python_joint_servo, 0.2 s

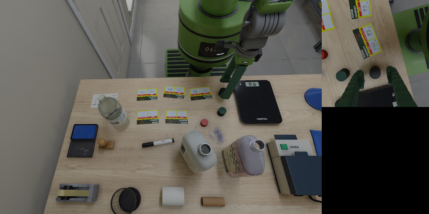R joints -5 26 143 -1 11 -76, 399 29 60, 0 0 -100, -99 14 0, 62. Torso joints 105. Camera 787 -214 681, -43 -6 -90, -2 100 -6
arm.servo_j([-0.091, 0.448, 2.497, -0.013, 0.197, -1.331])
arm.gripper.move(0.062)
torso.move(0.105)

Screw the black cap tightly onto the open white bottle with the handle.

arm.servo_j([-0.095, 0.525, 2.493, -0.019, 0.123, -1.318])
arm.gripper.move(0.049)
